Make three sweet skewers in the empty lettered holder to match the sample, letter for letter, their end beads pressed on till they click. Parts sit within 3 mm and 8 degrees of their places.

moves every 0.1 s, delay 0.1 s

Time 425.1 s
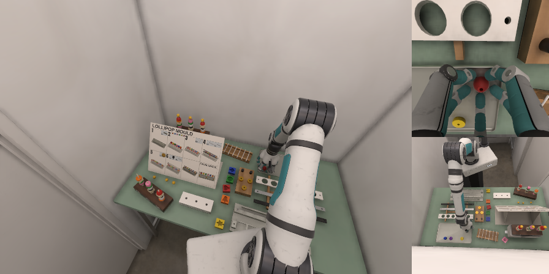C546 R584718392500600500467500595034t500475647i524492647m515520646r485520646l476492646e562574333

hold
Rt500502500i498500500m499499500r501499500l501500500
Rt500505500i495501500m497497500r503496500l505501500
Rt500505500
Rt500505500i495502500m497497500r503496500
Rt500505500i495502500m498496500r503496500l505502500
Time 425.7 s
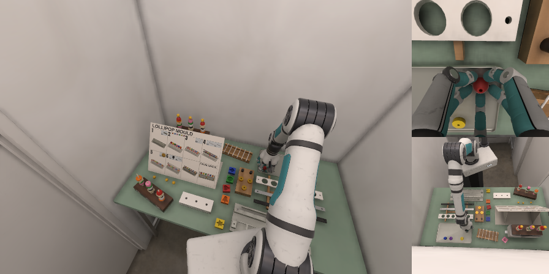C546 R584718392500600500467500595026t500479647i520493647m512518646r487517647l480493647e562574333

Rt500501500i499500500m499498500r500499500l505502500
Rt500502499i498501499r501498499l501501499
Rt500506497i492503496m496494496r505493496l506502496
Rt500510495i486505493m492489493r508489493l511504493
Rt500512494i483505491m491487491r510486491l515505492
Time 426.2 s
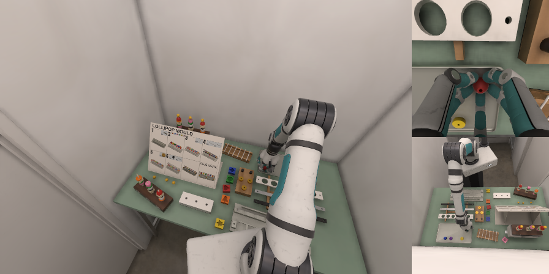C546 R584718392500600500467500595023t500481647i519494647m512516646r488516647l481494646e562574333

Ri484505491
Rl514504492
R500496499
R500492499
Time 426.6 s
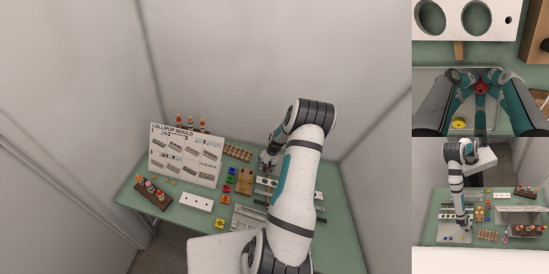C546 R584717392500600500467500595022t500481647i518494647m511516646r488516647l482494646e562574333

R500487499
R500482499
R498476497
R496471494
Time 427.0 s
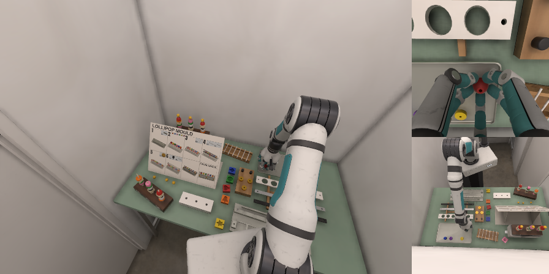C546 R584710392500600500467500595022t500481647i518494647m511516646r488516647l482494646e561569330

R491467489
R485466484
R476469477
R468473472
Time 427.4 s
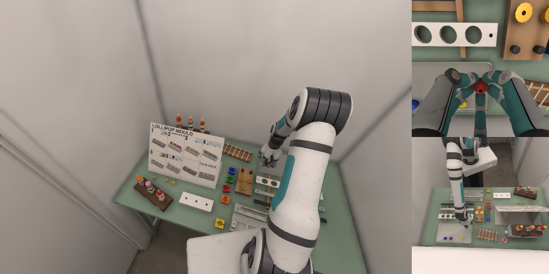C546 R578697386500600501467499595022t500481647i518494647m511516646r488516647l482494646e556558321

R464477468
R462479467
R461481468
R460482469
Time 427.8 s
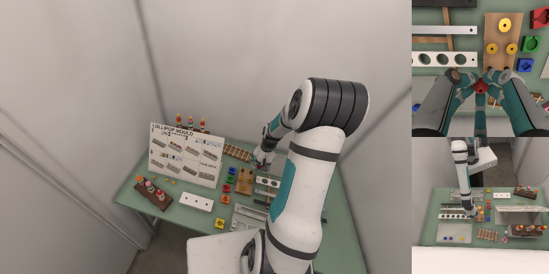C546 R562687373500600501467499595022t500481647i518494647m511516646r488516647l482494646e547547308

R458483471499499501500
R456484473
R455486474m491489493
R454487475
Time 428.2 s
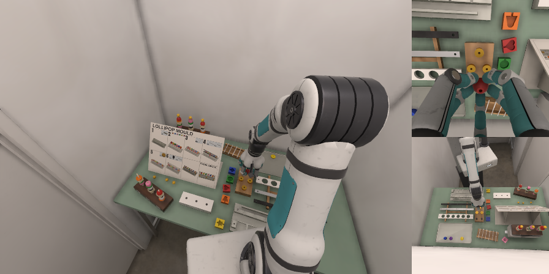C546 R543681361500600500467500594022t500481647i518494647m511516646r488516647l482494646e539540296

R453488476
R452489478
R451490480
R450490481500499501500
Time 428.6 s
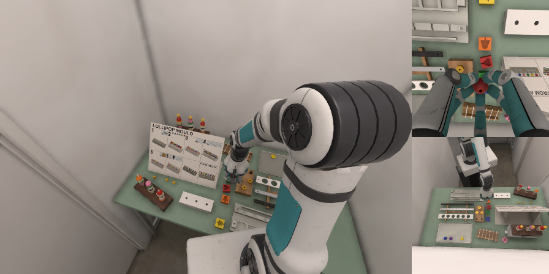C546 R522676352500600500467500594022t500481647i518494647m511516646r488516647l482494646e533537286

R450491484
R449492488
R448493492
R447494495
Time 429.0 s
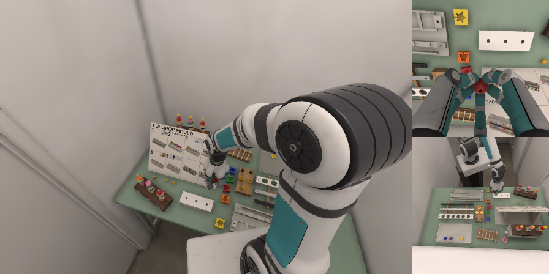C546 R500673347501600501466500594022t500481647i518494647m511516646r488516647l482494646e529536282

R447496500
R447497504
R447497506
R447498508500499501500
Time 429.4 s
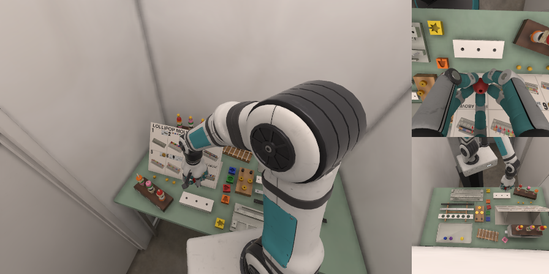C546 R478672347500600500466500594022t500482647i518494647m511516646r488516647l482494646e521539287

R448499510
R448499511
R448498511
R448498511
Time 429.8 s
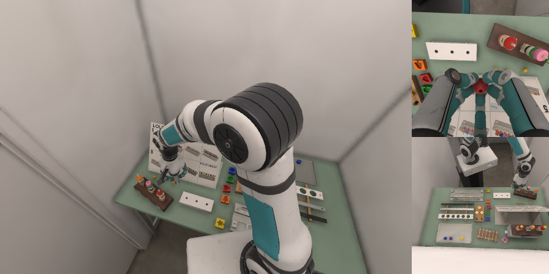C546 R455671352501600500465500594022t500482647i518494647m511516646r488516647l482494646e509544294

R448499511
R449500511
R450500510500499501500
R452499510
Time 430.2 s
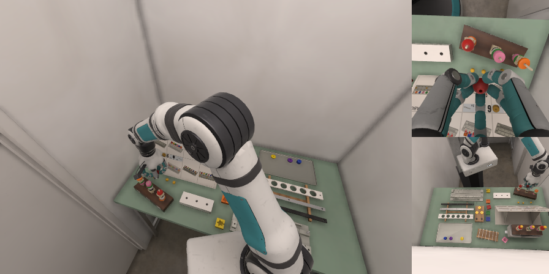C546 R432672357500600500465500594022t500482646i518494647m511516646r488516647l482494646e497553301

R457499509
R462499508
R469499506
R476499505
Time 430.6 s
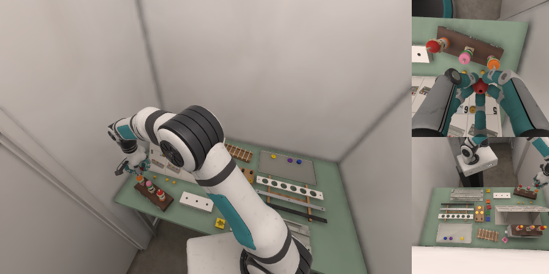C546 R415672361500600500464500593022t500482646i518494647m511516646r488516647l482494646e487562305

R484498503
R490498502
hold
hold
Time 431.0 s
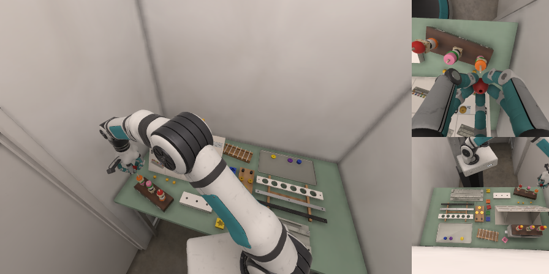C546 R410672363500600500464500593022t500482646i518494647m511516646r488516647l482494646e484566306

R501498499
hold
Rm492488493r511487491l513505493
hold
R502499500
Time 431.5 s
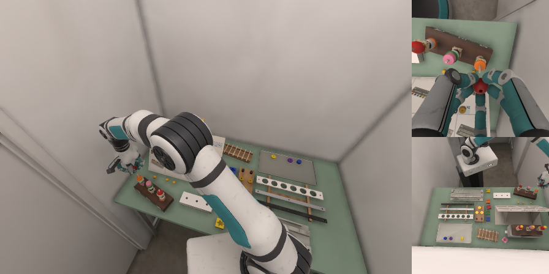C546 R410671363500600500464500593022t500482646i518494647m511516646r489516647l482494646e484565306

hold
R502498499
hold
hold
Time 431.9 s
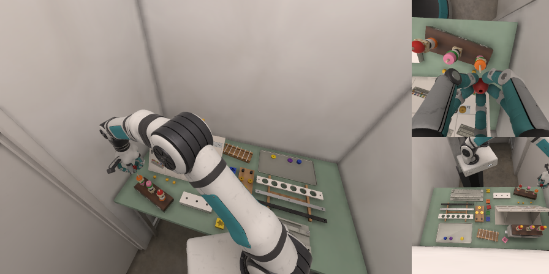C546 R410671363500600500464500593022t500482646i518494647m512516646r489516647l482494646e484565306

R502499499
R502500499
R502502499m491489493r509486491l513504493
R501506498
R501511498
R501514498
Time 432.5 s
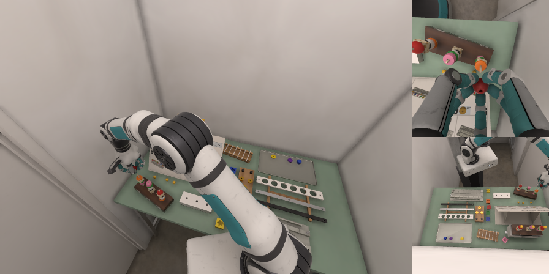C546 R410673362500600500464500593022t500482646i518494647m511516646r489516646l482494646e483566306

R502514498
R502512499
R501509499
R501508500
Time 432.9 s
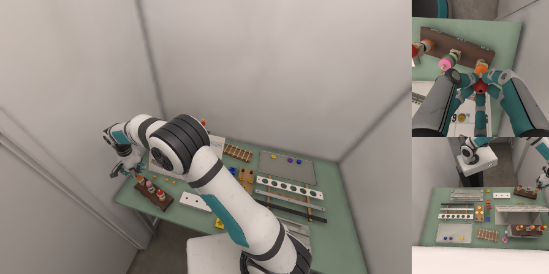C546 R411680362500600500464500593022t500482646i518494647m511516646r489516646l482494646e482568307

R501506499
R501504499
R501502499
hold
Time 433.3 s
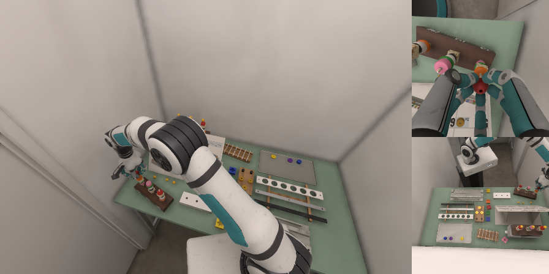C546 R410682362500600500464500593022t500482646i518494647m511516646r489516646l482494646e481569308

hold
hold
R501501499
R501505499
R501509499
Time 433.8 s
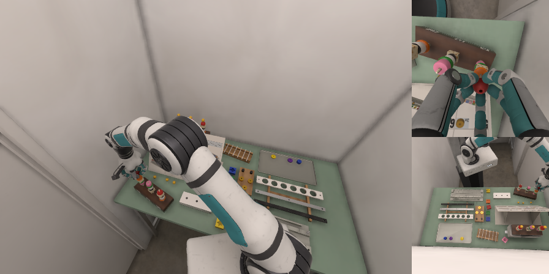C546 R410683362500600500464500593022t500482646i518494647m511516646r489516646l482494646e481570308

R501511499
R502511499
R502509499
R501505499
